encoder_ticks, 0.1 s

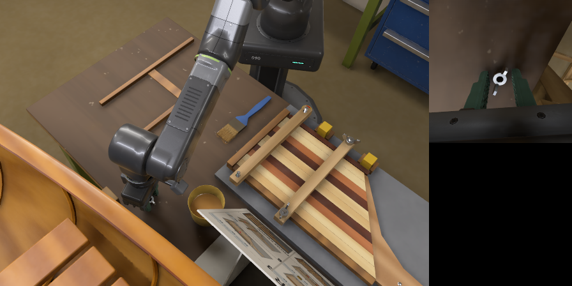R joints 18 66 45 0 70 -96, 699 -277 16, 0 0 -100, 98 -21 0, 30. Torso joints 447. Base. Camera 1040 -97 846, -52 -6 -85, -14 99 2
2254,2793,2555,2047,2843,959,30,447,0,0,2048

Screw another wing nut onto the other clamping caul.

2254,2794,2555,2047,2842,958,30,447,0,0,2048
